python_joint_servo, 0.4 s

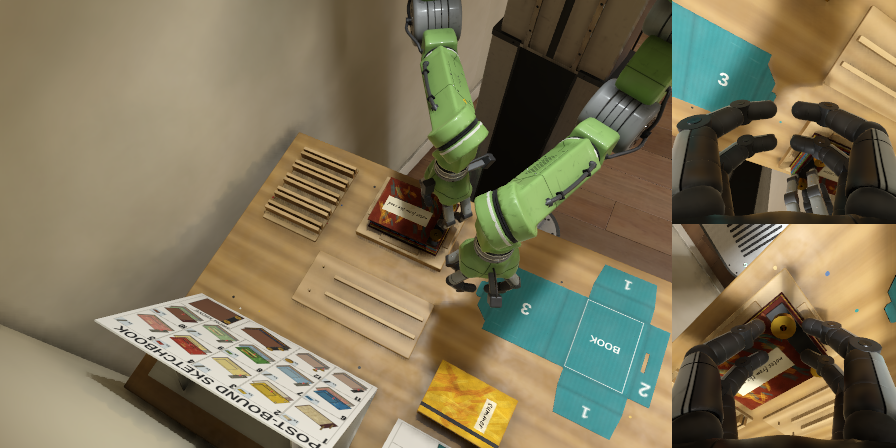R joints -43 -20 31 92 132 131 110, 313 17 73, 0 0 -100, 42 91 0, 35, tips 19 -26 147, 18 25 147, -18 25 147, -18 -25 147. L joints -6 -21 44 86 126 139 -100, 416 166 117, 0 0 -100, 61 -79 0, 12, tips 18 14 131, 18 -14 131, -18 -14 131, -18 14 131. Torso joints 846. Base. Camera 779 252 1014, -28 -36 -89, -66 75 -9
right.servo_j([-0.747, -0.342, 0.539, 1.613, 2.310, 2.286, 1.915])
right.gripper.move(0.035)
right.move_thumb(0.019, -0.026, 0.147)
right.move_index(0.018, 0.025, 0.147)
right.move_middle(-0.018, 0.025, 0.147)
right.move_ring(-0.018, -0.025, 0.147)
left.servo_j([-0.098, -0.374, 0.763, 1.507, 2.203, 2.433, -1.750])
left.gripper.move(0.012)
left.move_thumb(0.018, 0.014, 0.131)
left.move_index(0.018, -0.014, 0.131)
left.move_middle(-0.018, -0.014, 0.131)
left.move_ring(-0.018, 0.014, 0.131)
torso.move(0.846)
base.move(0.000, 0.000, 0.000)

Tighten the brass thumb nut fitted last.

right.servo_j([-0.777, -0.351, 0.612, 1.530, 2.327, 2.253, 1.223])
right.move_index(0.018, 0.026, 0.147)
right.move_ring(-0.018, -0.025, 0.146)
left.move_index(0.018, -0.015, 0.131)
